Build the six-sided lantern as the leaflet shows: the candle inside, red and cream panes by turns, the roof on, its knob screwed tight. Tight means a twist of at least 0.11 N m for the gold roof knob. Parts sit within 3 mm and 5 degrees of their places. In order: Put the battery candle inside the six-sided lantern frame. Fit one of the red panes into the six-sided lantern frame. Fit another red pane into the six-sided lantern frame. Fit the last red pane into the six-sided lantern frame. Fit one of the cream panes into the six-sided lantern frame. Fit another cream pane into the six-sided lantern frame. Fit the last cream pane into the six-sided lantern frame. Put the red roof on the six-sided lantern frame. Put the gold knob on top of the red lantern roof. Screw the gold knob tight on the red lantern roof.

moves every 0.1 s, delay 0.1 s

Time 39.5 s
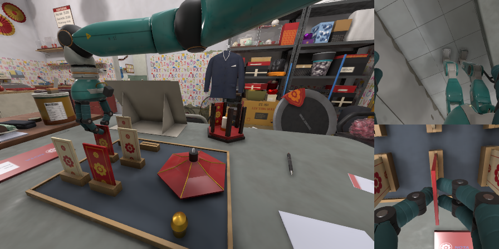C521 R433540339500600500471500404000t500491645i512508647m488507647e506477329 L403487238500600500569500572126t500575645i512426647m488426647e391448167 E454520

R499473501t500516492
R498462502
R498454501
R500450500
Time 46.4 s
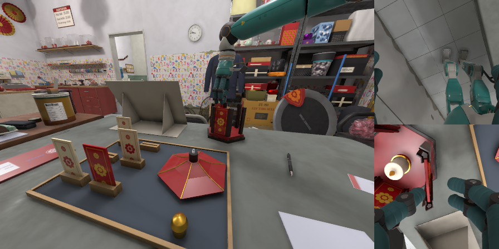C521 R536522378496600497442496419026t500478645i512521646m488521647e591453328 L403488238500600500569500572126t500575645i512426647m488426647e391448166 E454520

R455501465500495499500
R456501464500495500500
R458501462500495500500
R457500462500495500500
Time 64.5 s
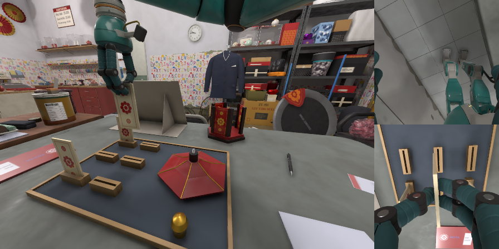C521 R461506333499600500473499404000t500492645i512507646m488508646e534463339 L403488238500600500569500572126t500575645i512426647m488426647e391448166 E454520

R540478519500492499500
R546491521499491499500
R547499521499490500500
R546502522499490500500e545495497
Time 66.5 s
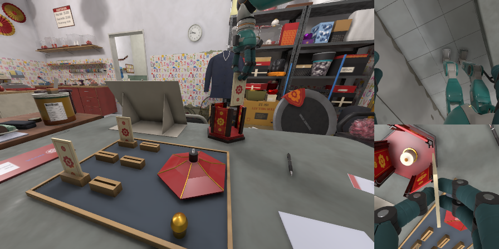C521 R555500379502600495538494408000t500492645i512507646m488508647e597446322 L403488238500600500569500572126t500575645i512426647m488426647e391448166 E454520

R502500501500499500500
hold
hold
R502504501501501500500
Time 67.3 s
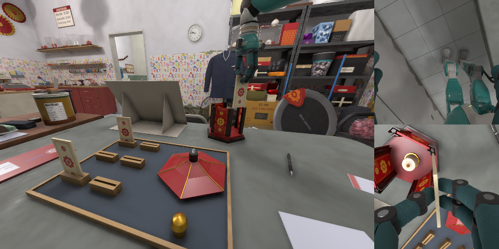C521 R557503380501600496538496408000t500492645i512507646m488508647e598446320 L403488238500600500569500572126t500575645i512426647m488426647e391448166 E454520

R499513501
R500520500
R501527500
R501531501
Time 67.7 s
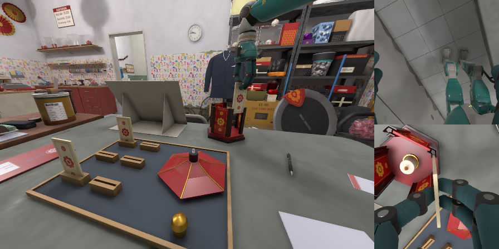C521 R557510380501600496538496408000t500492645i512507646m488508647e598446321 L403488238500600500569500572126t500575645i512426647m488426647e391448166 E454520

R501532501
R501531499
R501530498
R501529499
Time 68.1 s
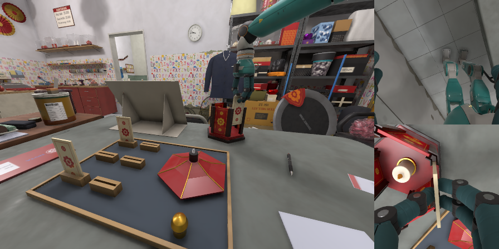C521 R557524380501600496538496408000t500492645i512507646m488508646e597448322 L403488238500600500569500572126t500575645i512426647m488426647e391448166 E454520

R501526500
R501521500
R501514501500500500500
R501508501
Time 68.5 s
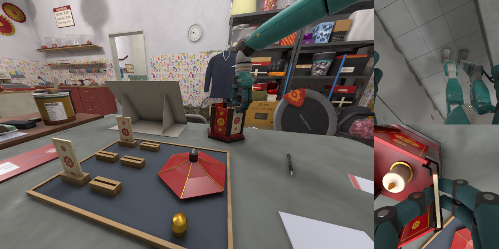C521 R557534380501600496538496408000t500492645i512507646m488508646e596451324 L403488238500600500569500572126t500575645i512426647m488426647e391448166 E454520

hold
R501500500
hold
Rt500511495i500491496m500491496
Rt500504499i500497499m500497499
Rt500499500i500501500m500501500
Rt500498500i500502500m500502500
Rt500497500i500503500m500503500
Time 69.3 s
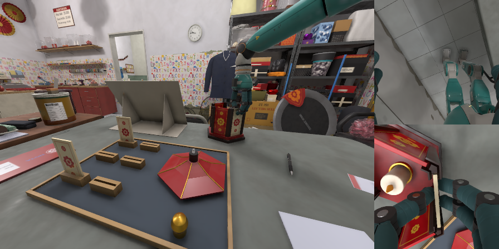C521 R557535380501600496538496408002t500490646i512509647m488509647e596451324 L403488238500600500569500572126t500575645i512426647m488426647e391448166 E454520

Rt500496500i500504500m500504500
Rt500489500i500511500m500511500
Ri500510500
hold
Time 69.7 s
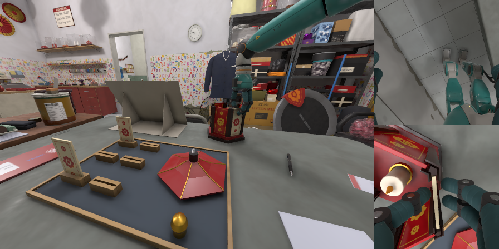C521 R557535380501600496538496408016t500482646i512516647m488516647e596451324 L403488238500600500569500572126t500575645i512426647m488426647e391448166 E454520

hold
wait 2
R500499500
R500491501
R500482501
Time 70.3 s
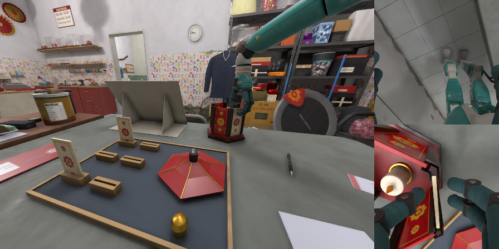C521 R557535380501600496538496408025t500478646i512521647m488521647e596451324 L403488238500600500569500572126t500575645i512426647m488426647e391448166 E454520

R496470501500501500500
R489464499500502500500
R473473496500504500500
R457488492500507500500
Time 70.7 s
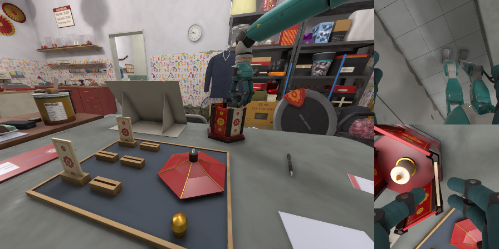C521 R555524381501600496537496407026t500478646i512521647m488521647e597449323 L403488238500600500569500572126t500575645i512426647m488426647e391448166 E454520

R449498491500508500500
R447500491500509500500e478512517
R448501492501509500500
R448500492501508500500
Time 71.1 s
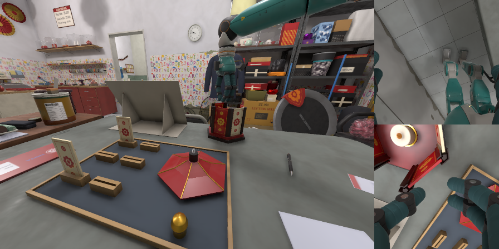C521 R536521377501600496526496404026t500478646i512521647m488521647e590454329 L403488238500600500569500572126t500575645i512426647m488426647e391448166 E454520

R450501491500508500500
R449499491500509500500
R447498492501509500500
R447498494501509500500
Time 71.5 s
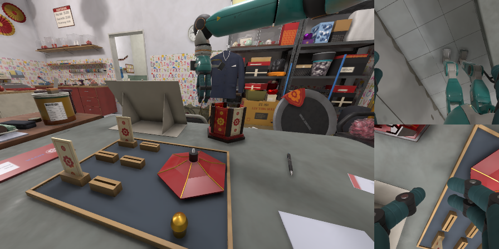C521 R513520373500600497514497401026t500478646i512521647m488521647e577459336 L403488238500600500569500572126t500575645i512426647m488426647e391448167 E454520

R447500494501509500500
R447502494501508500500
R447504493501508501500
R447506492501509501500
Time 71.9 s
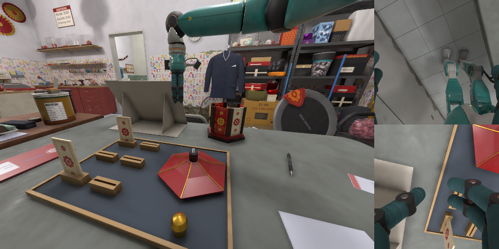C521 R490520370500600498501498400026t500478646i512521647m488521647e558464341 L403488238500600500569500572126t500575645i512426647m488426647e391448167 E454520

R447507492501509500500
R447509492500508500500
R447510491501508500500
R448510491501508500500
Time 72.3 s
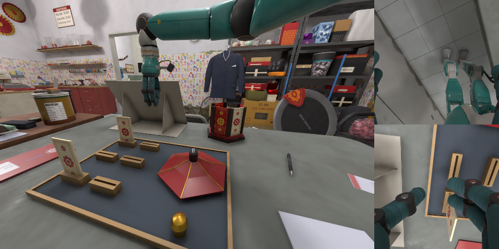C521 R467523367500600498488498401026t500478646i512521647m488521647e537468341 L403488238500600500569500572126t500575645i512426647m488426647e391448167 E454520

R451509492501508500500
R454508493501508500500
R464506495501506501500
R476504497501504501500
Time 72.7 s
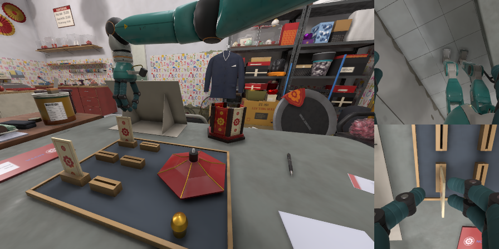C521 R446527363501600499476499403026t500478646i512521647m488521647e514471333 L403488238500600500569500572126t500575645i512426647m488426647e391448167 E454520

R490502499
R497500500
hold
R500500500
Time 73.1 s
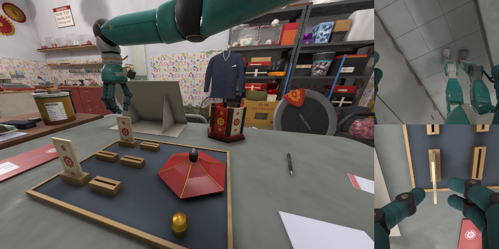C521 R440528362500600500472500404026t500478646i512521647m488521647e507471329 L403488238500600500569500572126t500575645i512426647m488426647e391448167 E454520

R500501500t500501500m500499500
R499506502t500505499i500496499m500496499
R498513503500501500500t500503500i500497500m500497500
R498520502t500506498i500495499m500495499
R500524501t500500501i500500501m500500501
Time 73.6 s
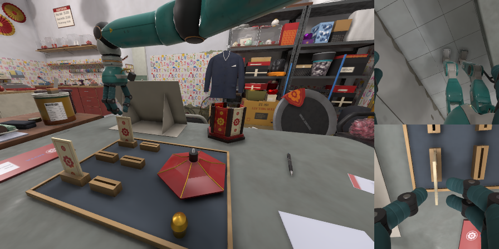C521 R439531363500600500472500404020t500481645i512518646m488518646e506472329 L403488238500600500569500572126t500575645i512426647m488426647e391448166 E454520

R501522500t500499500i500501500m500501500
R501515500
R501508500t500499500
hold
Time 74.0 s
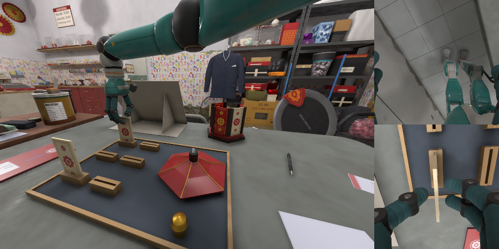C521 R440539363500600500472500404019t500481645i512518646m488518647e505477328 L403488238500600500569500572126t500575645i512426647m488426647e391448166 E454520

hold
hold
Rt500505500i500496500m500495500
hold
Rt500505500i500496500
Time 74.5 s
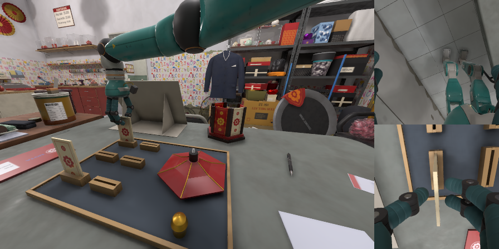C521 R440540363500600500472500404016t500483645i512517646m488516647e506477328 L403488238500600500569500572126t500575645i512426647m488426647e391448166 E454520

Rt500505500i500495500m500495500
Rt500505500m500495500
Rt500505500i500495500m500495500
Rt500505500i500495500m500495500
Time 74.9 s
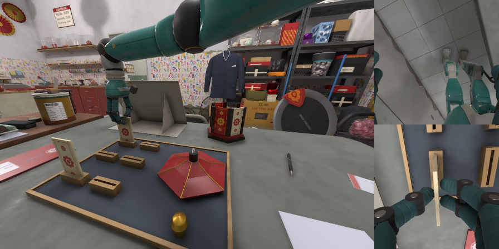C521 R440540363500600500472500404004t500489645i512512646m488510647e506477328 L403488238500600500569500572126t500575645i512426647m488426647e391448166 E454520

Rt500502500i500495500m500498500
Ri500499500
Rt500507497i500496498m500495498
R500495500t500513494i500492496m500490496
R500486501t500517491i500488494m500487494
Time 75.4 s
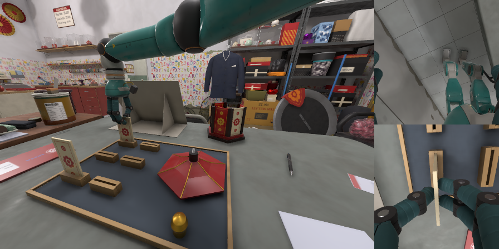C521 R440540363500600500472500404001t500491646i512509647m488509647e506477328 L403488238500600500569500572126t500575645i512426647m488426647e391448166 E454520

R501472502t500515492
R503459501t500516492i500488495m500487494
R503449500
R502444499t500515492
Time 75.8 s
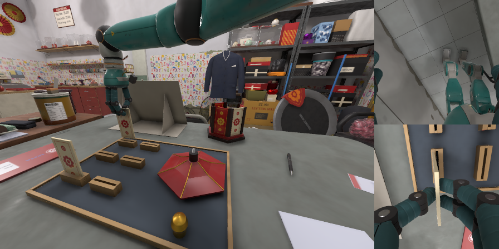C521 R440529364500600500472500404000t500493645i512508646m488508647e507471329 L403488238500600500569500572126t500575645i512426647m488426647e391448166 E454520

R505445499
R512448501500501499500
R526457504500502499500
R540471508499503500500
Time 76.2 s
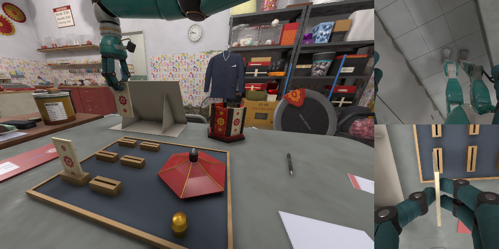C521 R443506364500600500471500404000t500493645i512508646m488508647e508460329 L403488238500600500569500572126t500575645i512426647m488426647e391448167 E454520

R551486511499504500500
R556496511499505500500
R555499512499505500500
R554499515499505500500
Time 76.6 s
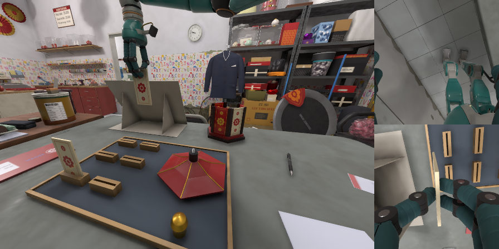C521 R463498368500600500466500406000t500493645i512508646m488508647e529457338 L403488238500600500569500572126t500575645i512426647m488426647e391448166 E454520

R553499516499504500500e547495504
R553501517499504500500
R552501518499504500500
R552502520499505499500
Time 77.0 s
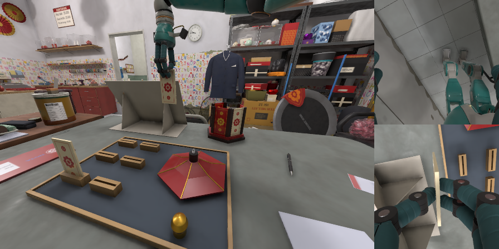C521 R486498374499600499460499408000t500493645i512508646m488508647e550456340 L403488238500600500569500572126t500575645i512426647m488426647e391448166 E454520

R551501521500505500500
R551502522500504500500
R551503523499504500500
R550502524499504500500
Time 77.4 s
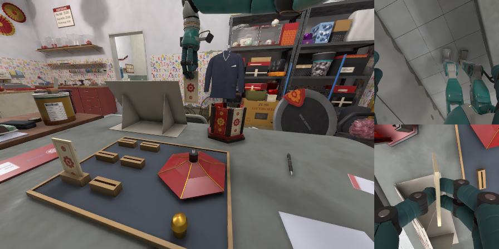C521 R508499383499600499454498411000t500493645i512508646m488508647e566455338 L403488238500600500569500572126t500575645i512426647m488426647e391448166 E454520

R550502525500505500500
R549502525500505499500
R549502524500504499500
R548501523500504500500
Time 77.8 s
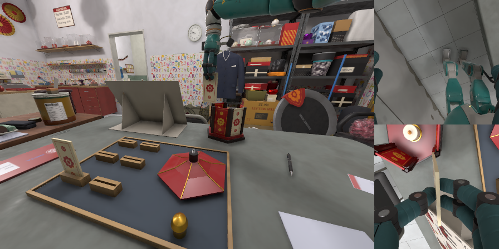C521 R529500394499600498448497415000t500493645i512508646m488508647e574455336 L403488238500600500569500572126t500575645i512426647m488426647e391448166 E454520

R548501523500505500500
R547502524500505500500
R541502521
R530501515501502499500
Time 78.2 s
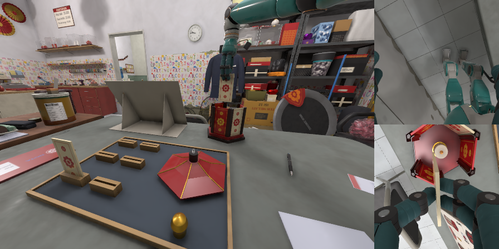C521 R550500404498600497442496419000t500493645i512508646m488508647e574456336 L403488238500600500569500572126t500575645i512426647m488426647e391448166 E454520

R518500509501502499500
hold
hold
R500499500
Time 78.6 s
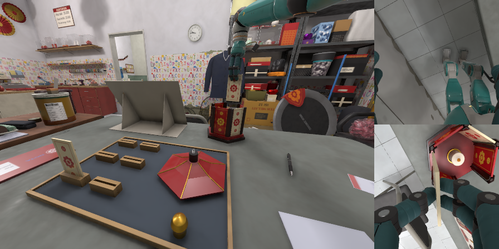C521 R559501409498600497440497420000t500493645i512508646m488508647e571456337 L403488238500600500569500572126t500575645i512426647m488426647e391448166 E454520

hold
R500500500
hold
R500502500
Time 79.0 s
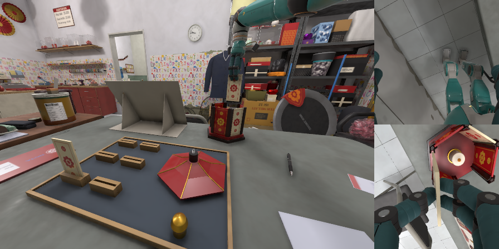C521 R559501409499600498440497420000t500493645i512508646m488508647e571456337 L403488238500600500569500572126t500575645i512426647m488426647e391448166 E454520

R501506500500499501500
R501508500
R501509500500499500500
R500510501
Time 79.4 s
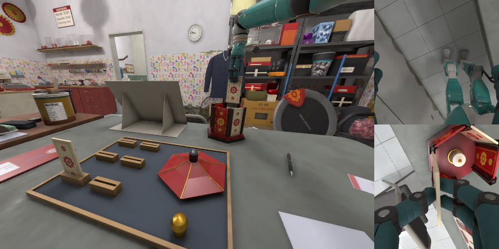C521 R559503409498600498441497419000t500493645i512508646m488508647e572457337 L403488238500600500569500572126t500575645i512426647m488426647e391448166 E454520

R501511502
R501515502
R501520502
R502526502
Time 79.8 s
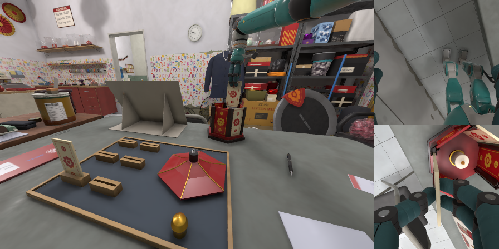C521 R560509409498600498441497419000t500493645i512508646m488508647e573459337 L403488238500600500569500572126t500575645i512426647m488426647e391448166 E454520

R502531501
R502532500
R501530499
R500528498
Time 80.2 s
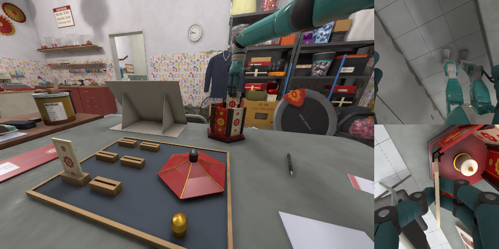C521 R560522409498600498441497419000t500493645i512509646m488508647e575464337 L403488238500600500569500572126t500575645i512426647m488426647e391448166 E454520

R500527499
R500524499t500514493i500487494m500486494
R500519499
R500512499
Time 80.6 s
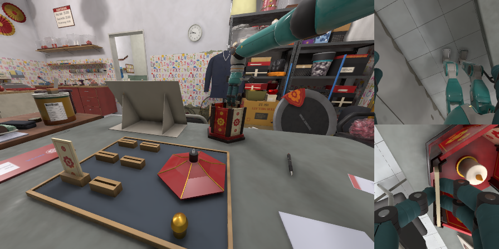C521 R560533409498600498441497419000t500493645i512508646m488508647e576468337 L403488238500600500569500572126t500575645i512426647m488426647e391448166 E454520

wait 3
Rt500508497i500494497m500493497
Rt500501500i500499500m500499500
Rt500499500i500502500m500502500
Rt500498500i500503500m500503500
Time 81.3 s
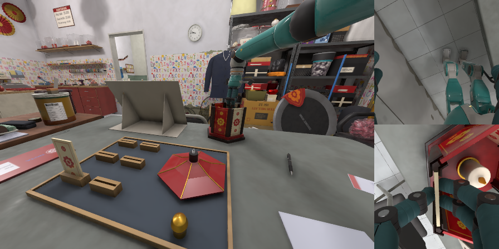C521 R560535409498600498441497419001t500491646i512509647m488509647e576469337 L403488238500600500569500572126t500575645i512426647m488426647e391448166 E454520

Rt500497499i500504499m500504499
R500500500t500492499i500508500m500507500
Rt500489500i500510500m500510500
hold
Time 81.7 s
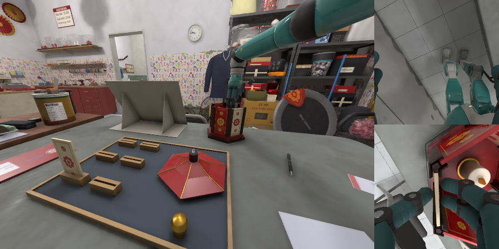C521 R560535409498600498441497419012t500485645i512515646m488514647e576469337 L403488238500600500569500572126t500575645i512426647m488426647e391448166 E454520

hold
hold
R500495501
R500486502
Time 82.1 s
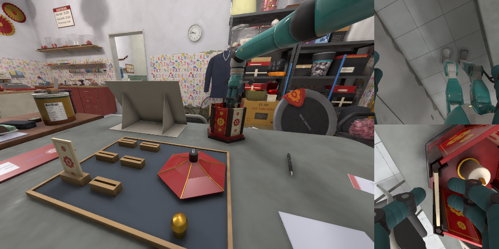C521 R560535409498600498441497419025t500478646i512521646m488520647e576469337 L403488238500600500569500572126t500575645i512426647m488426647e391448166 E454520

R497474499
R491464494
R480467486500499500500
R466482476500497500500e515481492
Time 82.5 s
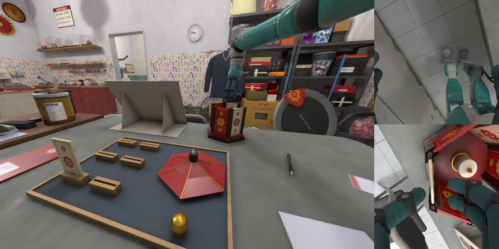C521 R557523408498600498441497419025t500478646i512521646m488521647e577465337 L403488238500600500569500572126t500575645i512426647m488426647e391448166 E454520

R456495470500496500500
R454500469500497500500
R453501469500497500500
R453500470500497500500
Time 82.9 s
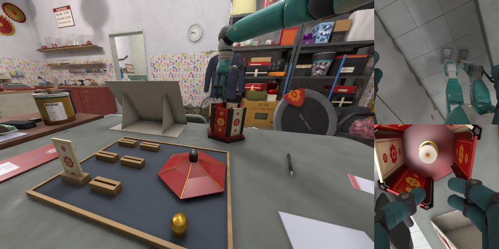C521 R539520395499600499445498416025t500478646i512521646m488521647e582459334 L403488238500600500569500572126t500575645i512426647m488426647e391448166 E454520

R453501470499496500500
R453502469499496501500
R455503469500497501500
R456503469500497500500
